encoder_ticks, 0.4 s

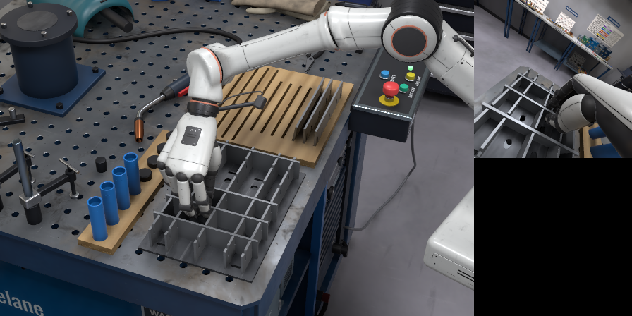R joints -23 46 71 20 82 -124, 593 391 50, -9 3 -100, -29 96 5, 0, tips 22 55 176, 34 76 179, 9 76 178, -14 60 79, -31 60 72. Torso joints 542. Base. Camera -189 1246 1129, 49 -60 -63, -78 -63 0
1786,2575,2850,2277,2982,635,0,22,55,176,34,76,179,9,76,178,-14,60,79,-31,60,72,542,0,0,2048

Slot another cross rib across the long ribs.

1786,2576,2850,2275,2983,636,5,22,53,176,34,80,178,9,80,177,-14,59,79,-31,60,72,542,0,0,2048
